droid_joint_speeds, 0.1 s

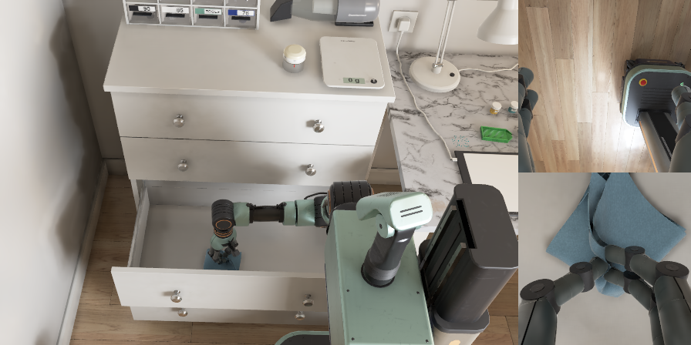R joints -7 32 100 31 -92 -32, 385 -393 394, 0 0 -100, 79 61 0, 0, tips 0 -6 142, 12 7 145, -12 6 144. L joints -3 146 114 -37 68 -76, 410 362 854, 0 0 -100, 0 -100 0, 126, tips 0 75 145, 12 -74 147, -12 -74 147. Torso joints 370. Camera 332 583 2006, -3 -64 -77, -100 -1 4

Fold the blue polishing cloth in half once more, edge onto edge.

[-0.10, 0.12, -0.05, 0.12, 0.13, -0.57, 1.00, 0.000, 0.000, 0.000, 0.000, -0.012, -0.003, 0.000, 0.000, 0.000, 0.00, 0.00, 0.00, 0.00, 0.00, 0.00, 0.00, 0.000, 0.000, 0.000, 0.000, 0.000, 0.000, 0.000, 0.000, 0.000, 0.000]
